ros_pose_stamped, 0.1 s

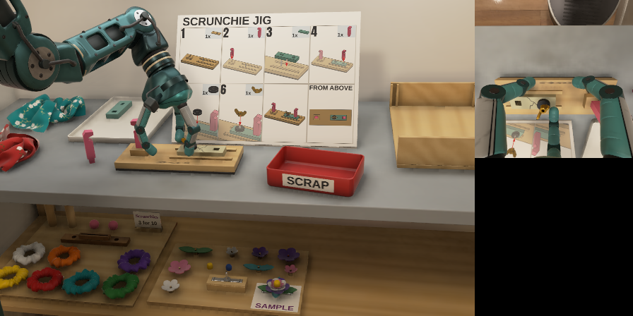R 419 -176 64, 0 -1 -100, 42 91 0, 67, tips 0 -43 152, 37 22 153, -34 20 152. Camera -575 -635 541, 86 28 -43, 28 -96 -6
pose: {position: {x: 0.4187, y: -0.1756, z: 0.0637}, orientation: {x: 0.215, y: 0.977, z: -0.002, w: 0.001}}
gripper: {position: 0.0673}
thumb: {thumb_x: 0.0000, thumb_y: -0.0435, thumb_z: 0.1524}
index: {index_x: 0.0375, index_y: 0.0216, index_z: 0.1529}
middle: {middle_x: -0.0338, middle_y: 0.0195, middle_z: 0.1517}

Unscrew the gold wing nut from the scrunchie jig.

pose: {position: {x: 0.4317, y: -0.1758, z: 0.0625}, orientation: {x: 0.216, y: 0.976, z: -0.002, w: 0.000}}
gripper: {position: 0.0698}
thumb: {thumb_x: 0.0000, thumb_y: -0.0438, thumb_z: 0.1524}
index: {index_x: 0.0376, index_y: 0.0221, index_z: 0.1529}
middle: {middle_x: -0.0366, middle_y: 0.0212, middle_z: 0.1522}
